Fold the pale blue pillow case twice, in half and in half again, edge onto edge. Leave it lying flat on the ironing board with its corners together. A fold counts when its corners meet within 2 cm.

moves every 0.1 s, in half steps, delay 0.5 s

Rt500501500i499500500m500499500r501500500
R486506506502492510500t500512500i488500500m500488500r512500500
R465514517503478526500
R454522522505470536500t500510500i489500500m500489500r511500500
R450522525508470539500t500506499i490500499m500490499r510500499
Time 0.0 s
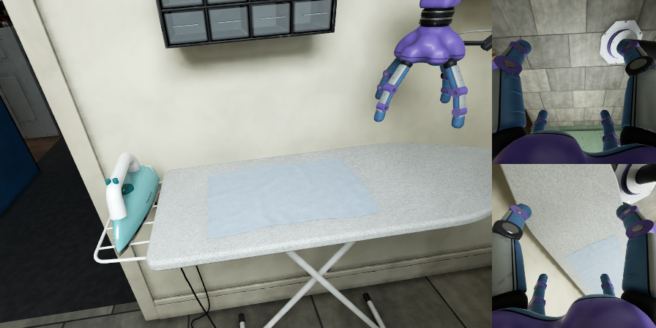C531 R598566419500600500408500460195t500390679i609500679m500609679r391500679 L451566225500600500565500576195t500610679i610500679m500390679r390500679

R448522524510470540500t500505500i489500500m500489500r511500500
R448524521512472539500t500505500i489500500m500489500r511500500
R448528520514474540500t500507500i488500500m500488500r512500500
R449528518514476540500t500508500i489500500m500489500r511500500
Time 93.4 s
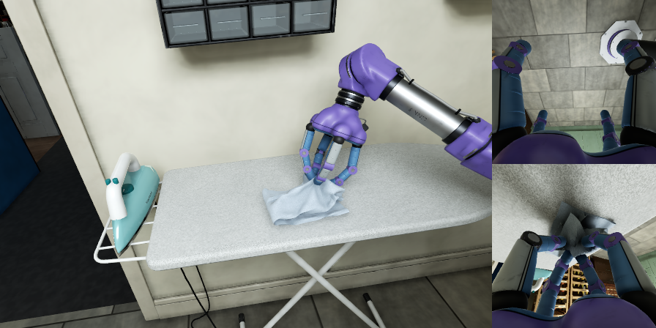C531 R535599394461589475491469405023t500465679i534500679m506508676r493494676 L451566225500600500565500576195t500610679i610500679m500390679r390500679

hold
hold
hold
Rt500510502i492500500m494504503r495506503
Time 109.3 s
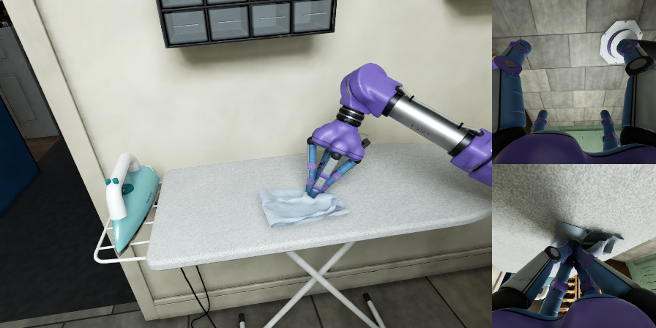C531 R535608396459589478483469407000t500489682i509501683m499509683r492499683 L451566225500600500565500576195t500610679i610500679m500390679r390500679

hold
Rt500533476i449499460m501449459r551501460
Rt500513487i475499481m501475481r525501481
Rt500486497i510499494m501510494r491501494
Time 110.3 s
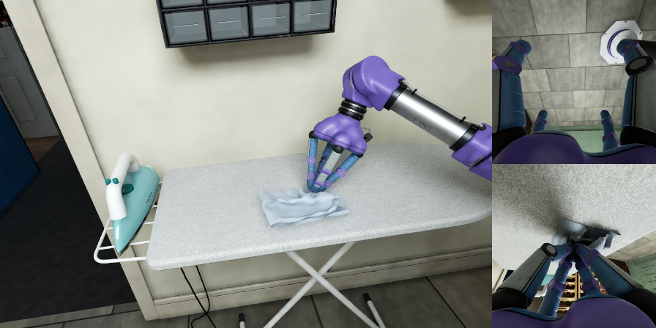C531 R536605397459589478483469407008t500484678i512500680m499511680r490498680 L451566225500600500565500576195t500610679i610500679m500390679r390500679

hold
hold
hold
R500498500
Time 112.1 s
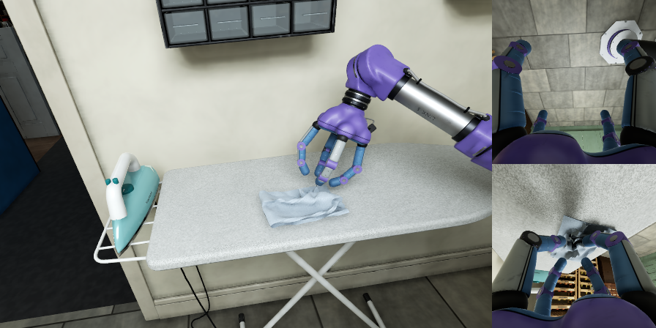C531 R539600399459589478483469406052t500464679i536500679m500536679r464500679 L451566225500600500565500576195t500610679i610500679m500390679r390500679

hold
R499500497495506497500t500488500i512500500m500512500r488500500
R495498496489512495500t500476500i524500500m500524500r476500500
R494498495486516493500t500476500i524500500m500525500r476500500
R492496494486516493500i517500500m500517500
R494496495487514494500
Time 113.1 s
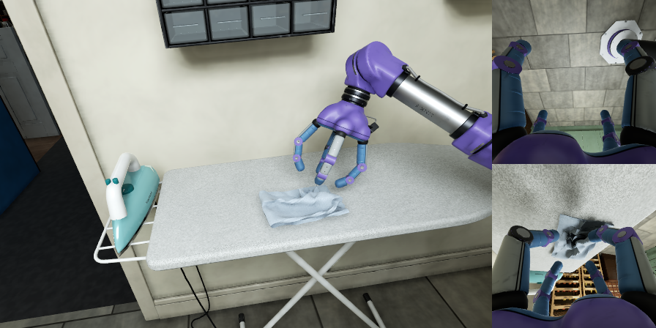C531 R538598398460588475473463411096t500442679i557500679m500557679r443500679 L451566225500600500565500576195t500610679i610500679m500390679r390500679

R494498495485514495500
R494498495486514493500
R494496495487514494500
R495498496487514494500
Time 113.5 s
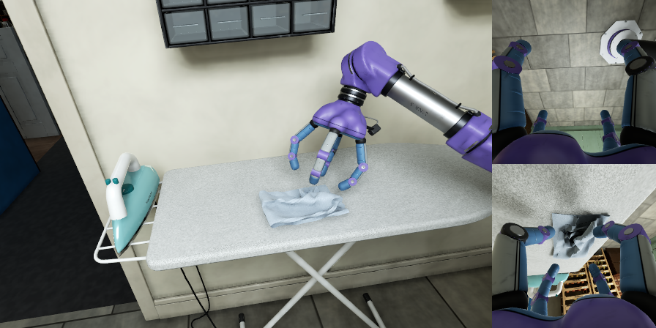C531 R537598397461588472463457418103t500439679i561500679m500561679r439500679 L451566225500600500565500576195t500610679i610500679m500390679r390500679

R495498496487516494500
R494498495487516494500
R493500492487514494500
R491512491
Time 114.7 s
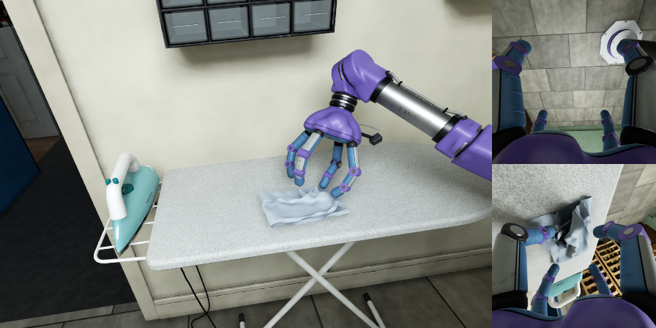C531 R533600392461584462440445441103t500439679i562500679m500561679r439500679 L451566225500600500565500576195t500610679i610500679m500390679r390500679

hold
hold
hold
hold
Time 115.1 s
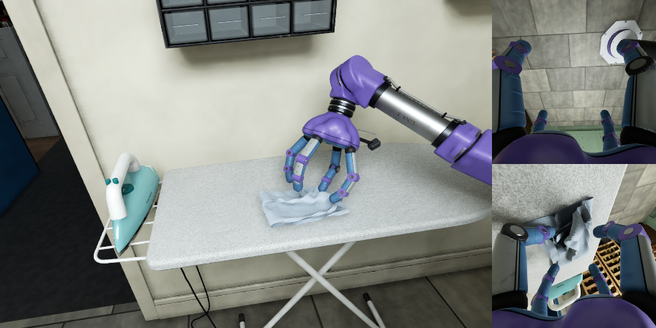C531 R532603391461584462440446441103t500439679i562500679m500561679r439500679 L451566225500600500565500576195t500610679i610500679m500390679r390500679

R500502500
R500504500
hold
R502502501
R503502504
R505502504
R504500506t500499500
R505500507
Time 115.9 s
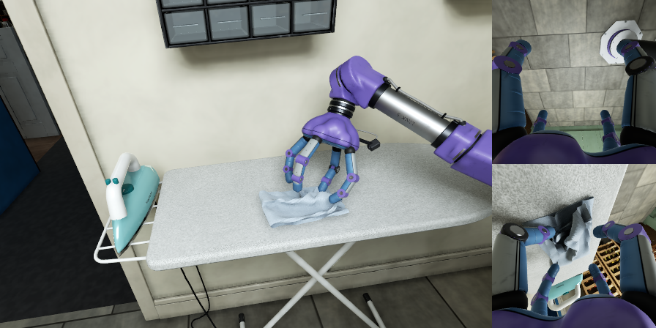C531 R532603391461584462440445441103t500439679i562500679m500561679r439500679 L451566225500600500565500576195t500610679i610500679m500390679r390500679

R505502507
R505502507
R507500508t500498500
R505500507
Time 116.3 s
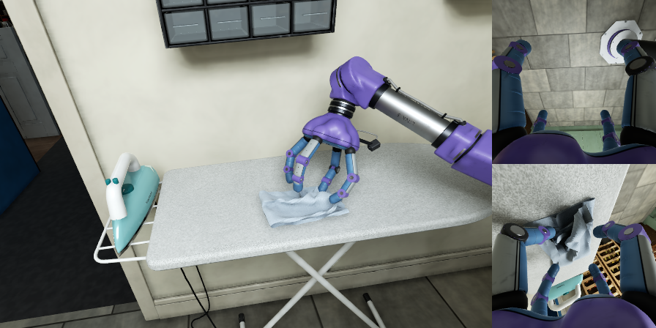C531 R532603392461584462440446441103t500439679i562500679m500561679r439500679 L451566225500600500565500576195t500610679i610500679m500390679r390500679

hold
Rt500498500
hold
Rt500497500
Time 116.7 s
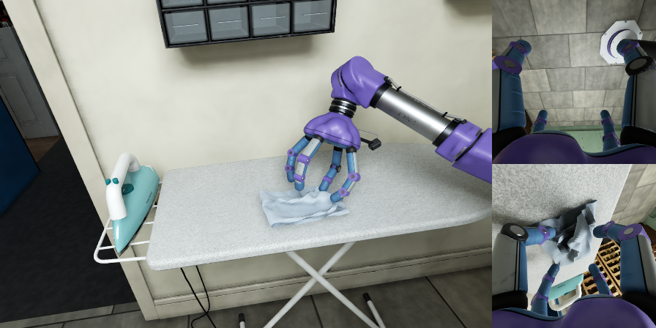C531 R533603393461584462440445441102t500440679i562500679m500561679r439500679 L451566225500600500565500576195t500610679i610500679m500390679r390500679

hold
R503500504
R505500507
R506502510t500498501
R506502510
R508500511
R507500512
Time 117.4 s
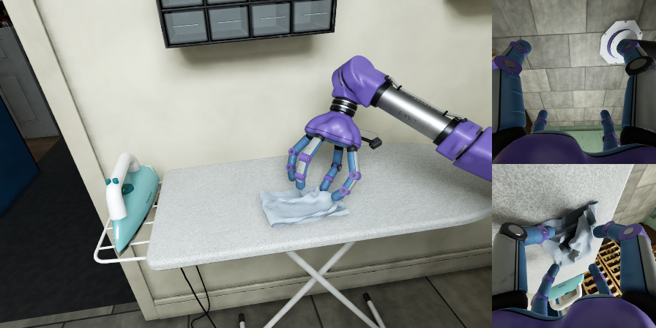C531 R534603394461584462440446441104t500438678i562500679m500561679r439500679 L451566225500600500565500576195t500610679i610500679m500390679r390500679

R507502512
R506502510
R505502507
hold
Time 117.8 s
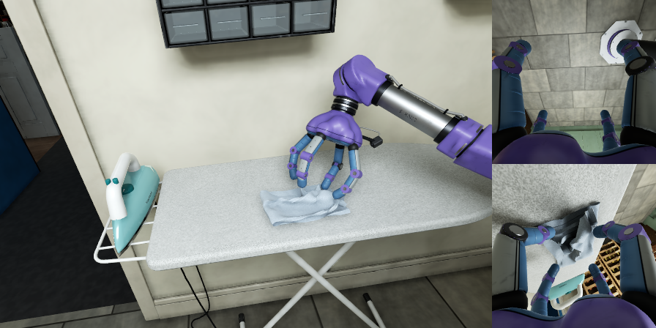C531 R535603396461584462440446441103t500439679i562500679m500561679r439500679 L451566225500600500565500576195t500610679i610500679m500390679r390500679

hold
hold
R500498500t500497500
Rt500496500
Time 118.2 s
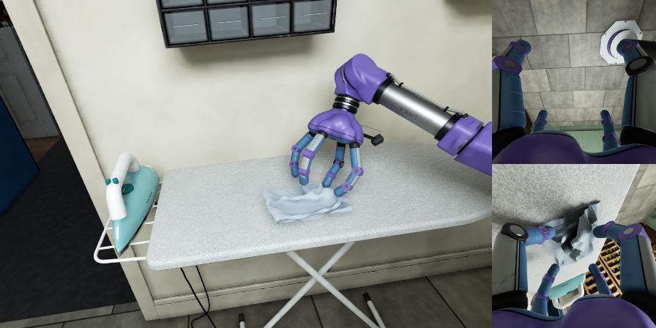C531 R537603398461584462440445441103t500439679i562500679m500561679r439500679 L451566225500600500565500576195t500610679i610500679m500390679r390500679

R501498503
R503500504
R505500507
R505500507t500499500
R505500509t500500501
R505500509
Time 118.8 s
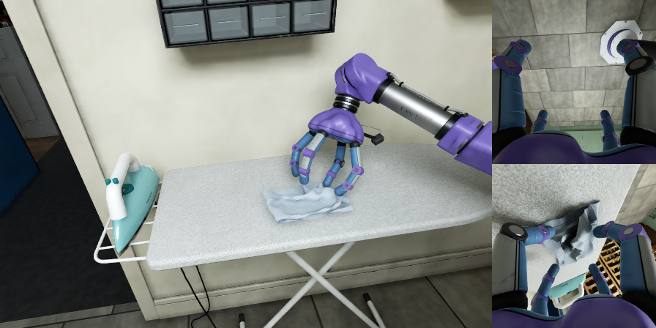C531 R537603398461584462440446441105t500437679i562500679m500561679r439500679 L451566225500600500565500576195t500610679i610500679m500390679r390500679

R503500508
R504500506t500499500
Rt500500499
hold
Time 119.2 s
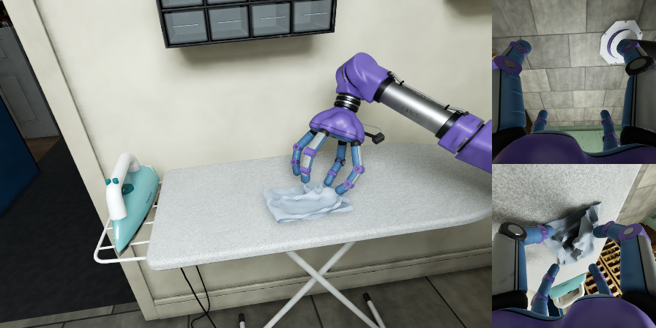C531 R538603400461584462440446441106t500436679i562500679m500561679r439500679 L451566225500600500565500576195t500610679i610500679m500390679r390500679

hold
hold
R500496500
R500492500
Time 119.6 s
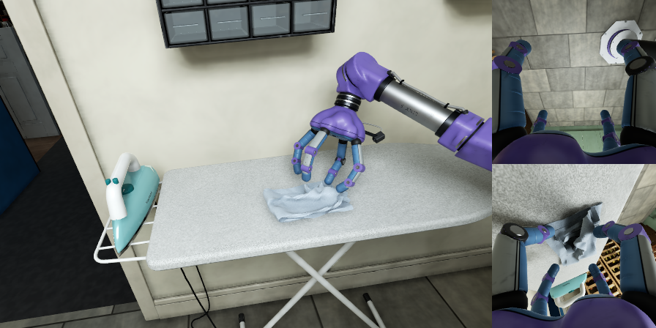C531 R539603401461584462440446441104t500438679i562500679m500561679r439500679 L451566225500600500565500576195t500610679i610500679m500390679r390500679

R500484500t500501500
R500480500
R500474500
R498472499
R498484495510498494500
R495500491520496490500
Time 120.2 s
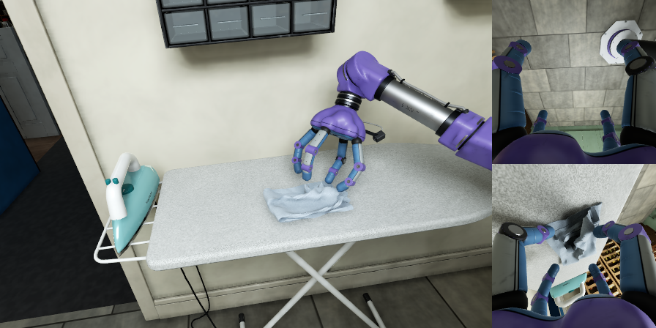C531 R539602401461584462440445441104t500438679i562500679m500561679r439500679 L451566225500600500565500576195t500610679i610500679m500390679r390500679

R495510487527494486500
R495512487528494484500
R494510488527492486500
R494510488527492486500
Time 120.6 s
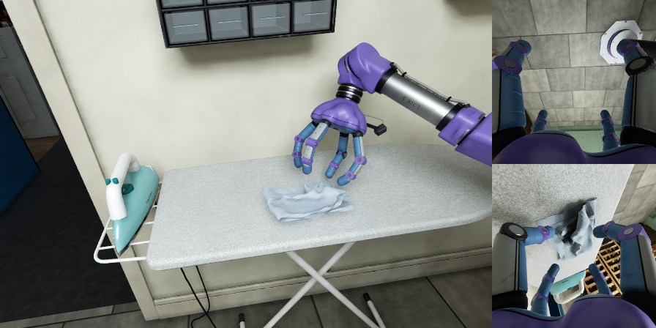C531 R539597401462584462440446441103t500438679i562500679m500561679r439500679 L451566225500600500565500576195t500610679i610500679m500390679r390500679

R495510487527494486500
R494510486528494484500
R493510488528494484500
R494510488525494485500
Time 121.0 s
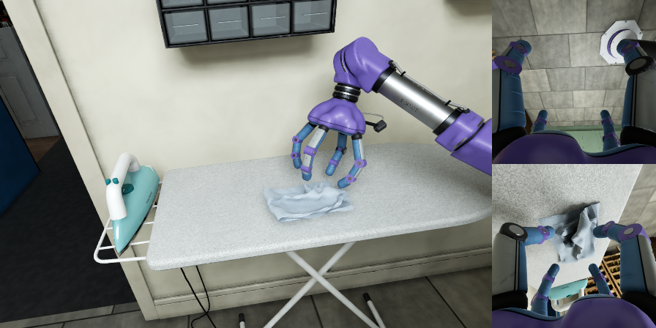C531 R538599399472593478438465430103t500439679i562500679m500562679r439500679 L451566225500600500565500576195t500610679i610500679m500390679r390500679

R497506492515496492500
hold
hold
hold
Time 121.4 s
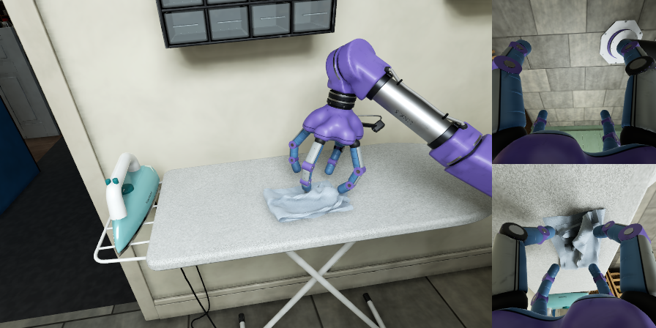C531 R538601398481598494439483423103t500439679i562500679m500562679r439500679 L451566225500600500565500576195t500610679i610500679m500390679r390500679

R500500500
Rt500514501i519500501m500501500r481500501
hold
Rt500512500i519500500r481500500
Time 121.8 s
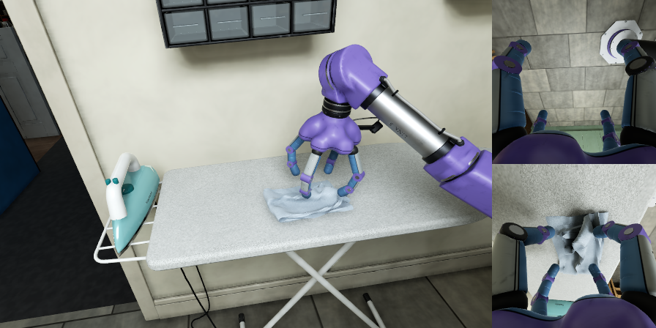C531 R537602396487599505441496420103t500439679i562500679m500562679r439500679 L451566225500600500565500576195t500610679i610500679m500390679r390500679

Ri519500498r481500498
Ri519500497r481500497
Ri519500497r482500497
Ri519500496r486500498
Ri519500494r490500499
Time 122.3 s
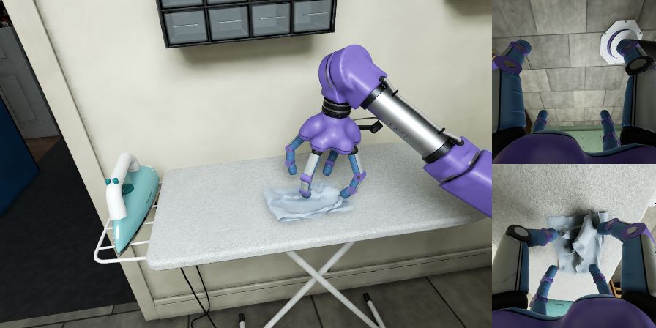C531 R537602396487599505441496420092t500451679i577500680m500562679r423500680 L451566225500600500565500576195t500610679i610500679m500390679r390500679

Ri519500493r492500499
Ri518500492r493500499
Ri515500493r493500499
Ri511500495r493500499
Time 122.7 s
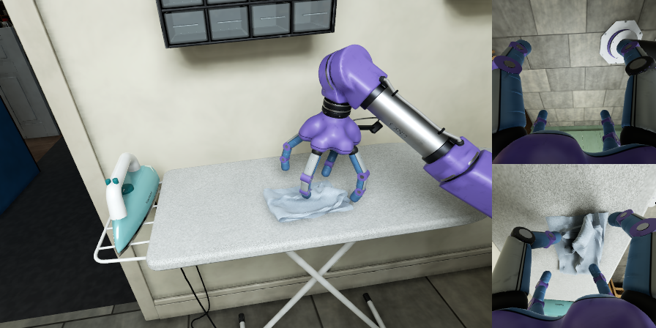C531 R537602396487599505441496420090t500453679i596500678m500562679r405500678 L451566225500600500565500576195t500610679i610500679m500390679r390500679

Ri508500497r493500499
R502502501i506500498r493500499
R505514507501500498500i506500498r493500498
R510528511i506500497r494500498
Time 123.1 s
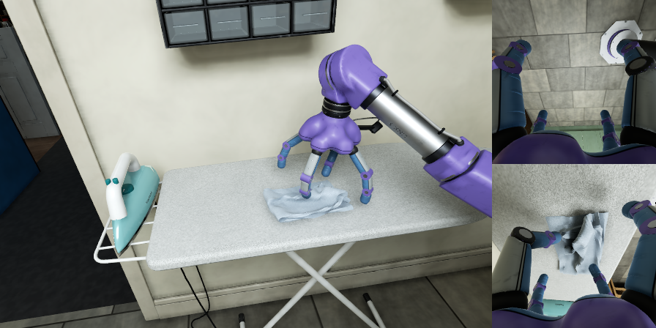C531 R537602396487599505441496420090t500453679i620500669m500562679r392500676 L451566225500600500565500576195t500610679i610500679m500390679r390500679

R505532507500498496500i506500497
R500528500500500491500i505500497
R493522492499500488500
R490516489498500490500
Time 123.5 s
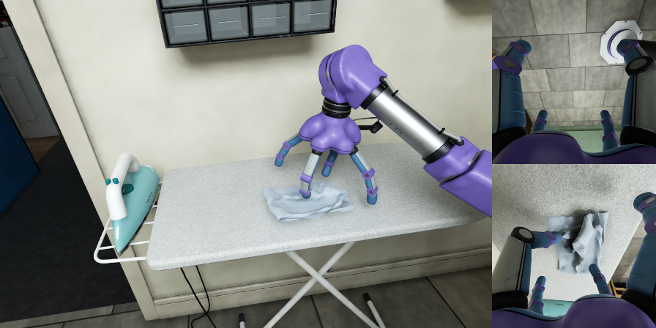C531 R537602397487599505441496420090t500453679i631500665m500562679r383500675 L451566225500600500565500576195t500610679i610500679m500390679r390500679

R491510491
R495508496
R499506497
R501504498
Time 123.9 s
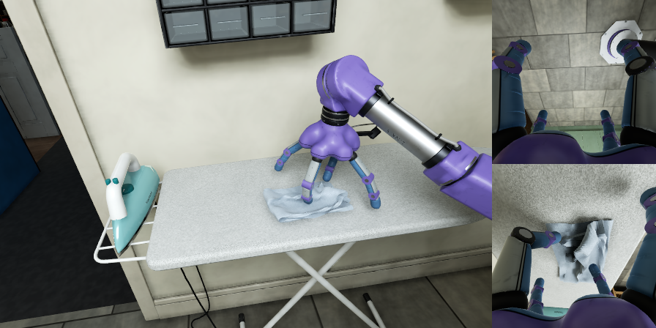C531 R538609398492600504441499420090t500453679i638500662m500562679r379500673 L451566225500600500565500576195t500610679i610500679m500390679r390500679

R500502500
hold
hold
hold
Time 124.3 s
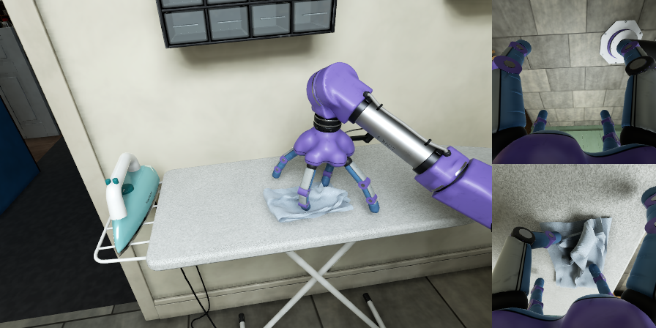C531 R537611396495600504441500419090t500453679i638500662m500562679r379500673 L451566225500600500565500576195t500610679i610500679m500390679r390500679

hold
R500504500
hold
R500504500
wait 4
Rt500487500
hold
hold
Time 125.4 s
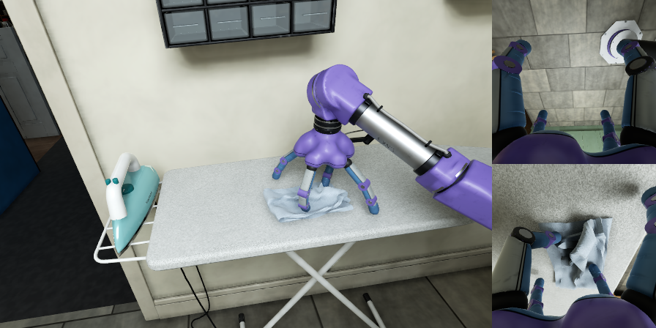C531 R537611396495600503441500419090t500453679i638500662m500562679r379500673 L451566225500600500565500576195t500610679i610500679m500390679r390500679

hold
hold
hold
hold
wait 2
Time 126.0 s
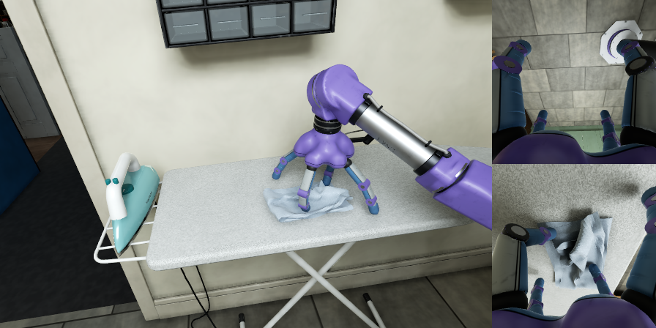C531 R537611396495600503441500419101t500441679i638500662m500562679r379500673 L451566225500600500565500576195t500610679i610500679m500390679r390500679

R503504499501504498500
R504504497501508498500
R504504497501508498500
R504504497500508500500
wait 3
Rt500482500
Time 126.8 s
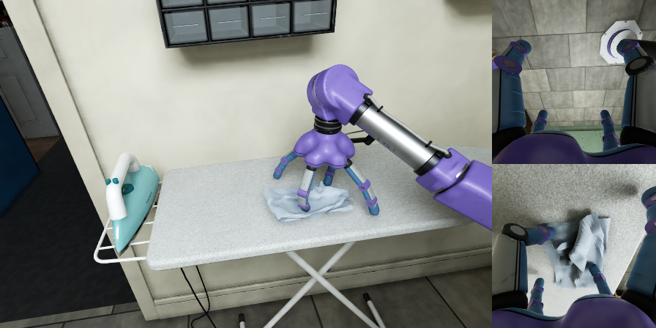C531 R537611396496600504438500422102t500440679i638500662m500562679r379500673 L451566225500600500565500576195t500610679i610500679m500390679r390500679

hold
hold
hold
hold
hold
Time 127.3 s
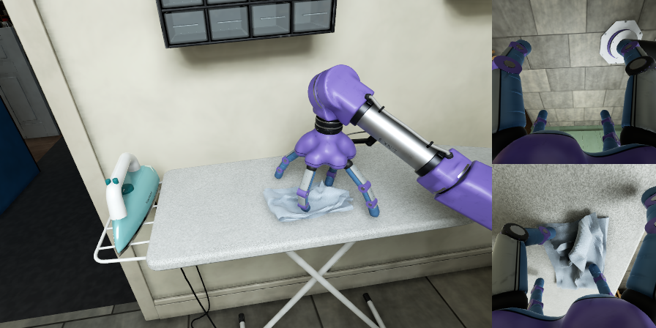C531 R537611396495600503436500423104t500438679i638500662m500562679r379500673 L451566225500600500565500576195t500610679i610500679m500390679r390500679

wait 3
R500500500
R500494500
R500486500
R500476500
R500468500501498503500
R501464503501496507500
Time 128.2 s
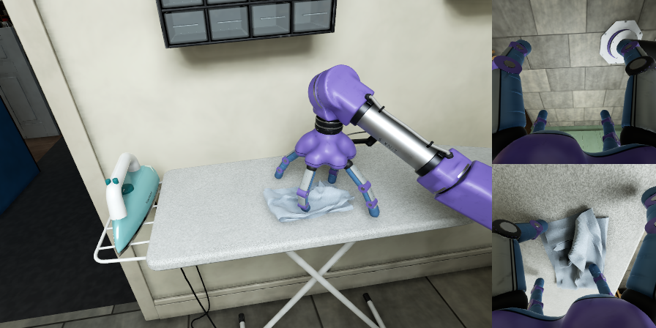C531 R537611396495600503436499423119t500423679i638500662m500562679r379500673 L451566225500600500565500576195t500610679i610500679m500390679r390500679

R503478504499496506500
hold
hold
hold
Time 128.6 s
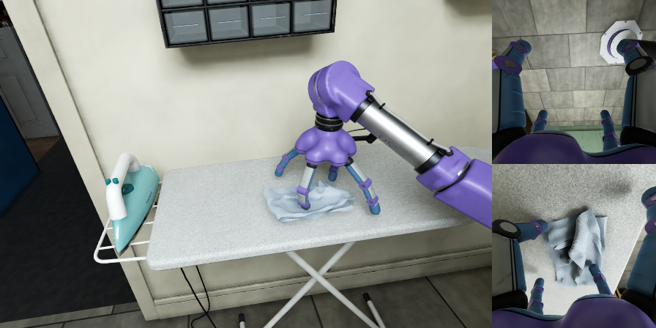C531 R537608395495600504436500423120t500423679i638500662m500563679r379500673 L451566225500600500565500576195t500610679i610500679m500390679r390500679

Rt500520500m500488500
R500500500t500516504m500492503
Rt500515504m500492503
Rt500515502m500492502
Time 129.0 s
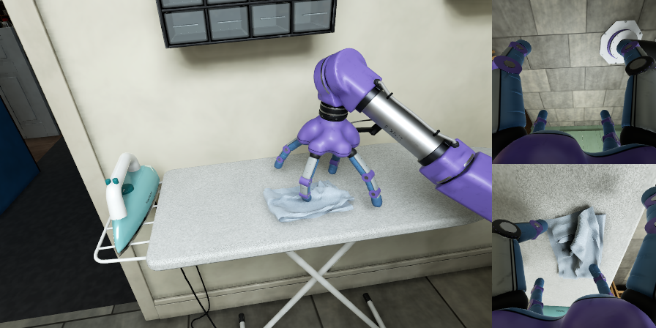C531 R538604396492600503438498422120t500423679i638500662m500563679r379500673 L451566225500600500565500576195t500610679i610500679m500390679r390500679

Rt500520500m500490501
Rt500522499m500488500
Rt500521497m500488499
Rt500516497m500487498
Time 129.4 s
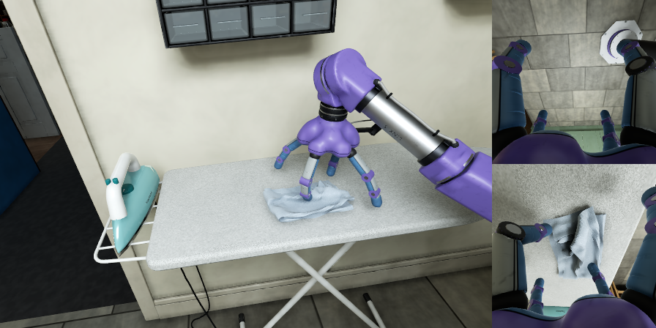C531 R538604396492600503438497422100t500436680i638500662m500556680r379500673 L451566225500600500565500576195t500610679i610500679m500390679r390500679

Rm500487498
Rm500488498
Rm500492498
hold
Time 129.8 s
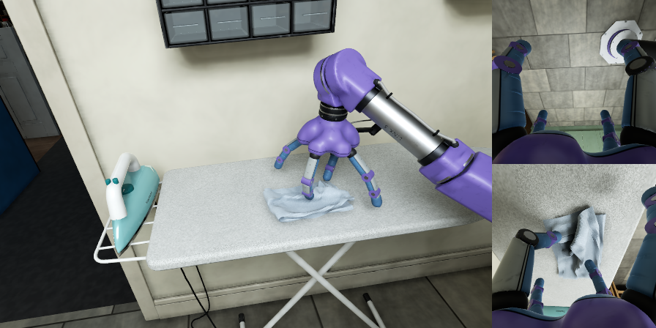C531 R538604396492600503438497422065t500460682i638500662m500545682r379500673 L451566225500600500565500576195t500610679i610500679m500390679r390500679

hold
hold
R500496500
R501490503
